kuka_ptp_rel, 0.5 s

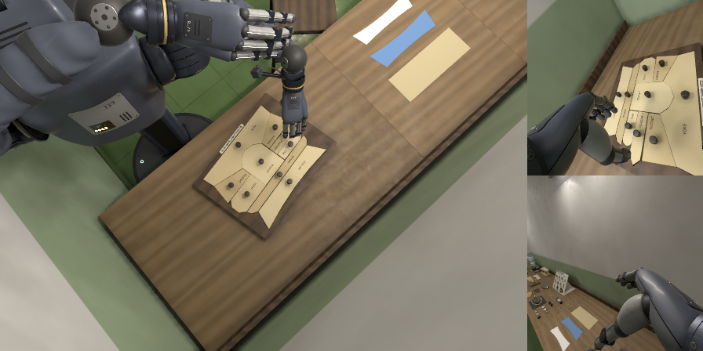R joints 148 -9 -78 84 -83 37 -78, 210 351 700, -25 73 -64, 79 54 30, 96, tips 15 -12 123, 21 106 124, 4 106 125, -13 107 122, -28 104 102. L joints -50 27 58 132 78 -75 -35, 238 435 155, 0 0 -100, -94 35 0, 68, tips 15 -6 124, 21 -88 126, 4 -88 126, -13 -89 122, -27 -89 109. Torso joints 786. Camera 524 212 1181, -15 8 -99, 43 91 1

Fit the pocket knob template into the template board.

R: PTP_REL {A1 -0.04, A2 0.15, A3 0.06, A4 0.05, A5 0.09, A6 0.06, A7 -0.12}
L: PTP_REL {A1 0.42, A2 1.18, A3 9.76, A4 -10.03, A5 9.44, A6 -8.62, A7 -13.17}
L: GRIP(96.0)
L: SET_thumb({thumb_x 0.9, thumb_y 15.5, thumb_z -1.9})
L: SET_index({index_x 0.1, index_y -13.2, index_z -0.8})
L: SET_middle({middle_x -0.1, middle_y -15.9, middle_z -0.8})
L: SET_ring({ring_x 0.7, ring_y -12.5, ring_z 0.1})
L: SET_little({little_x -0.6, little_y -12.4, little_z -6.1})
